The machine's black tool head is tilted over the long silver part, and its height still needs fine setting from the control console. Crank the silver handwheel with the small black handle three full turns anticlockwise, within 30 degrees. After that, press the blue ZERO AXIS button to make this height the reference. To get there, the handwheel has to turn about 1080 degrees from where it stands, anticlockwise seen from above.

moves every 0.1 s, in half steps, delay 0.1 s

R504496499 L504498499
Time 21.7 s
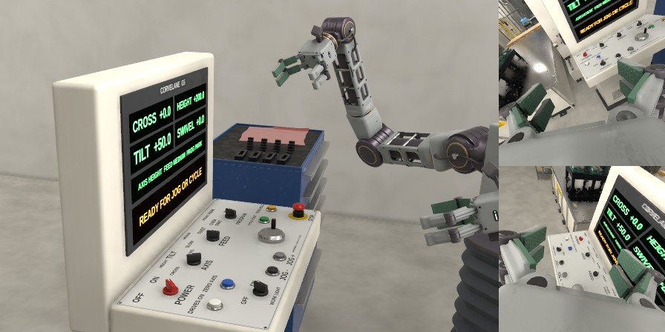C517 R529556617444554438428506570112e604613677 L583602488416539538545512588112e683662440

R503510501501504497500
R502532506502510493500
R501556510504516488500
R499576515507522485500
R498588518509528482500
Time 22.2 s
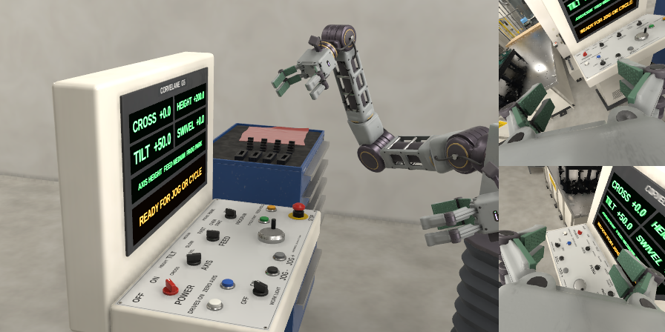C517 R528568619441560446437509578112e606620676 L583602488416539538545512588112e683662440

R500594519507530478492
R501598521507530478500
R501598521507530478484e535532503
R501598521509530478500
R501598523509528478490
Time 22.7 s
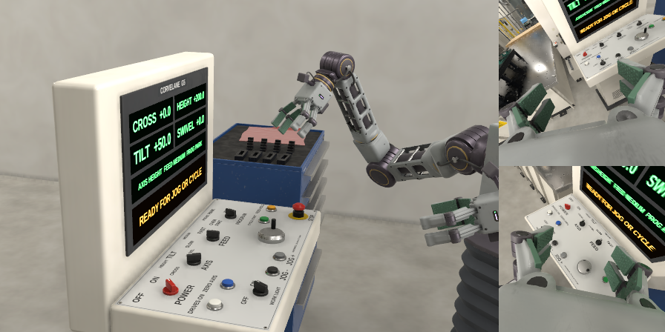C517 R527593624442574465461513591096e613630676 L583602488416539538545512588112e683662440

R501596521508528480500
R501596521508530480489
R501596521509530478500
R501598521509530478489
R500598519507530478500
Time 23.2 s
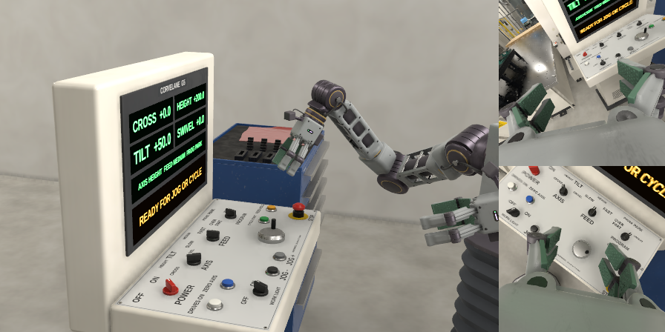C517 R527620631451586487490510599076e622636676 L583602488416539538545512588112e683662440

R498598518508530480497
R497588516508528480500e505486509
R498576511507522483500e499482509
R496558508504518488500
R497542503504514492500
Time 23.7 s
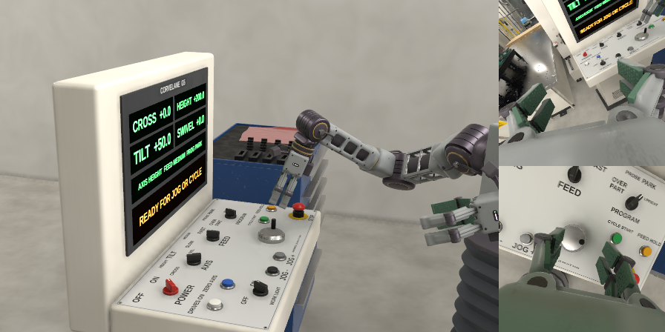C517 R525647635467594504518502598067e625634678 L583602488416539538545512588112e683662440

R498522501502508495500
R502506499
hold
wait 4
R504494499
hold
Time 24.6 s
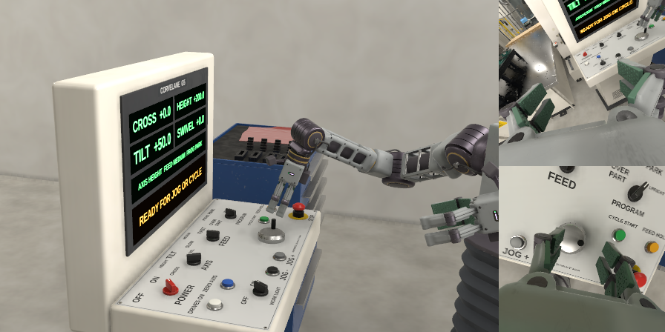C517 R524650635469595507521500598067e624633678 L583602488416539538545512588112e683662440

R504494499
hold
R504496499
R504498499500500500484
R498512501
R492528501500500500472
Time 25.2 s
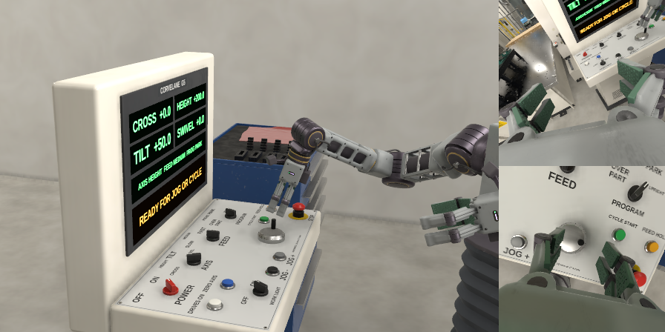C517 R524650635469595506521500598058e624633678 L583602488416539538545512588112e683662440

R492536501
R496536499500500500486
R500532500
R502522499
R502510499501500502500
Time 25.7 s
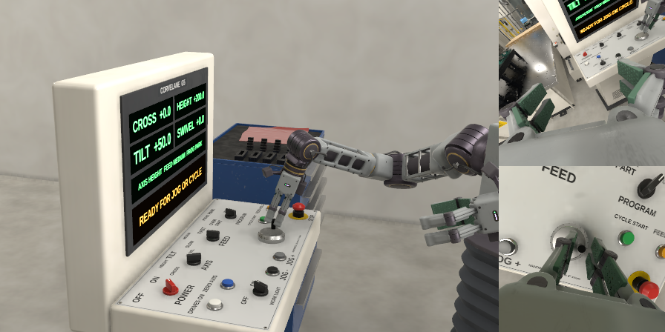C517 R522660636470595507521500598028e625635678 L583602488416539538545512588112e683662440

hold
R504496499
R504496499500500500478
hold
hold
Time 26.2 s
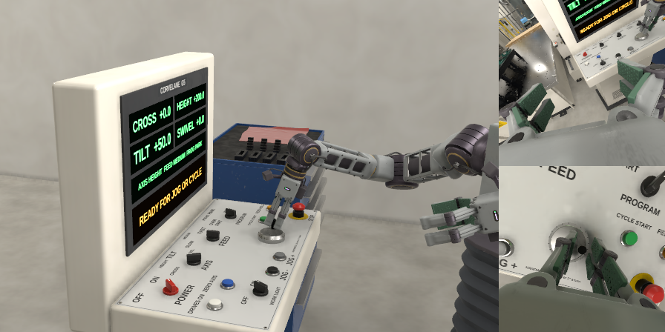C517 R522661635469595507521500598025e626635678 L583602488416539538545512588112e683662440

hold
hold
hold
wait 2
R494496502
R485496501
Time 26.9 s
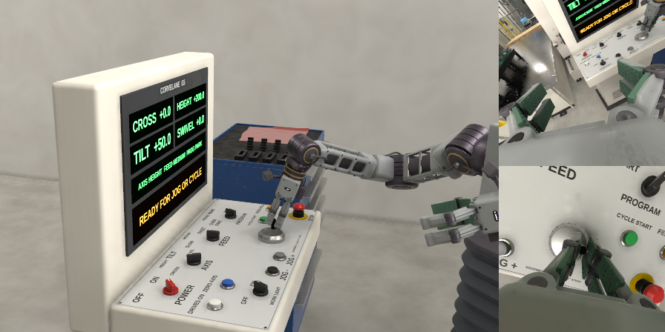C517 R522661635469595507521500598012e625635678 L583602488416539538545512588112e683662440

R475496496
R468496488
R470496474
R478496465 L501498497
R492496456
